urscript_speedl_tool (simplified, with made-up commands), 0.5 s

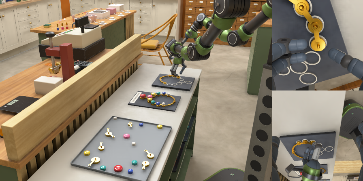R 391 615 2106, -8 97 -25, 95 0 -32, 126, tips 0 -75 146, 12 74 147, -12 74 147. L 296 749 1946, 1 100 0, 76 -1 65, 31, tips 0 25 130, 12 -23 130, -12 -24 131. Base. Camera 1608, 0 41 91, 100 0 0

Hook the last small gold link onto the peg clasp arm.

right: speedl(in_tool([0.000, 0.000, 0.000, 0.00, 0.00, 0.00]), a=5)
right: rq_move(0)
right: set_thumb([0.000, 0.000, 0.000])
right: set_index([0.000, 0.000, 0.000])
right: set_middle([0.000, 0.000, 0.000])
left: speedl(in_tool([-0.068, -0.171, -0.039, 0.00, 0.01, -0.61]), a=5)
left: rq_move(192)
left: set_thumb([0.000, -0.002, 0.000])
left: set_index([0.000, 0.000, 0.000])
left: set_middle([0.000, 0.000, 0.000])
set_base([0.000, 0.000, 0.000])
